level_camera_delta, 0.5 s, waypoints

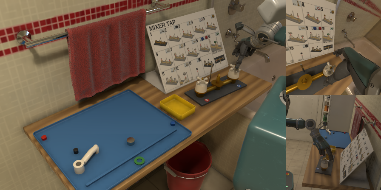R 413 571 1092, -28 96 8, 19 -3 98, 96, tips 15 -11 124, 24 104 125, 6 104 125, -10 40 66, -21 39 59. Base. Camera 698, 0 57 82, 100 -1 0

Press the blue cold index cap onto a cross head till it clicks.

R469477466500496498485t499510501i500489500m500491500r500500500l499500500
